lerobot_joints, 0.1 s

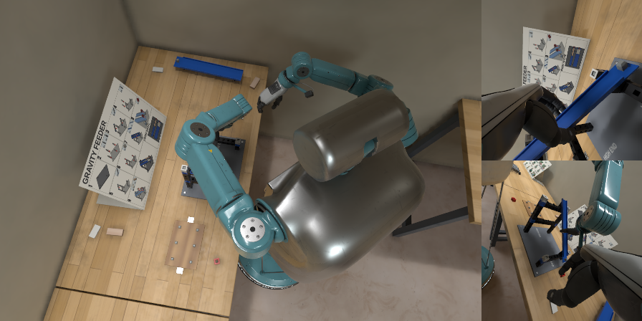R joints 39 42 -42 112 73 -73 -28, 411 -139 210, 0 0 -100, 25 97 0, 21, tips 15 22 125, 15 73 125, 6 43 74. L joints 87 -1 -122 74 75 -105 110, 432 138 159, -40 44 -80, -73 -69 -2, 29, tips 16 -24 124, 22 -68 125, 4 -69 125. Torso joints 384. Base. Camera -2 355 1282, 26 -25 -93, -59 -81 5
{"right_j1.pos": 39.2, "right_j2.pos": 42.4, "right_j3.pos": -42.1, "right_j4.pos": 112.1, "right_j5.pos": 72.7, "right_j6.pos": -73.2, "right_j7.pos": -27.5, "right_grip.pos": 22, "right_thumb_x.pos": 15.4, "right_thumb_y.pos": 21.5, "right_thumb_z.pos": 124.5, "right_index_x.pos": 15.0, "right_index_y.pos": 72.7, "right_index_z.pos": 125.2, "right_middle_x.pos": 6.4, "right_middle_y.pos": 43.2, "right_middle_z.pos": 73.7, "left_j1.pos": 87.4, "left_j2.pos": -1.5, "left_j3.pos": -122.5, "left_j4.pos": 73.5, "left_j5.pos": 74.8, "left_j6.pos": -105.3, "left_j7.pos": 110.2, "left_grip.pos": 31, "left_thumb_x.pos": 15.5, "left_thumb_y.pos": -23.9, "left_thumb_z.pos": 123.9, "left_index_x.pos": 21.6, "left_index_y.pos": -67.9, "left_index_z.pos": 125.2, "left_middle_x.pos": 4.0, "left_middle_y.pos": -68.6, "left_middle_z.pos": 125.1, "t1.pos": 383.9, "forward.pos": 0.0, "left.pos": 0.0, "turn_left.pos": 0.0}

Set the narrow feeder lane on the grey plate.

{"right_j1.pos": 39.2, "right_j2.pos": 42.4, "right_j3.pos": -42.1, "right_j4.pos": 112.1, "right_j5.pos": 72.7, "right_j6.pos": -73.2, "right_j7.pos": -27.5, "right_grip.pos": 23, "right_thumb_x.pos": 15.5, "right_thumb_y.pos": 21.6, "right_thumb_z.pos": 124.6, "right_index_x.pos": 15.1, "right_index_y.pos": 73.2, "right_index_z.pos": 125.4, "right_middle_x.pos": 6.4, "right_middle_y.pos": 43.3, "right_middle_z.pos": 73.9, "left_j1.pos": 86.9, "left_j2.pos": -1.7, "left_j3.pos": -122.6, "left_j4.pos": 72.7, "left_j5.pos": 74.5, "left_j6.pos": -105.0, "left_j7.pos": 110.0, "left_grip.pos": 15, "left_thumb_x.pos": 16.4, "left_thumb_y.pos": -34.6, "left_thumb_z.pos": 121.4, "left_index_x.pos": 21.2, "left_index_y.pos": -60.4, "left_index_z.pos": 123.4, "left_middle_x.pos": 4.0, "left_middle_y.pos": -65.5, "left_middle_z.pos": 124.1, "t1.pos": 383.9, "forward.pos": 0.0, "left.pos": 0.0, "turn_left.pos": 0.0}
